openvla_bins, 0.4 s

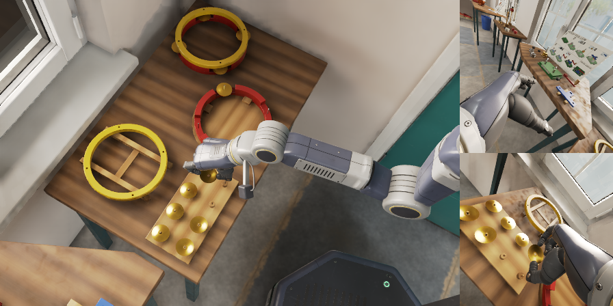R -51 53 1139, -9 41 91, -98 -20 0, 22, tips 17 21 106, 17 72 108, 6 45 65, -10 41 59, -21 40 53. L -24 371 719, -68 -32 65, 67 -63 39, 96, tips 15 12 123, 21 -106 124, 4 -106 125, -13 -107 122, -28 -104 102. Base. Camera 1122, 7 -41 -91

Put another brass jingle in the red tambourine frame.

114 62 157 128 126 122 19 128 128 128 128 128 128 128 128 127 128 129 127 128 129 127 128 128 128 128 128 128 255 128 128 128 128 128 128 128 128 128 128 128 128 128 128 128 128 128 128
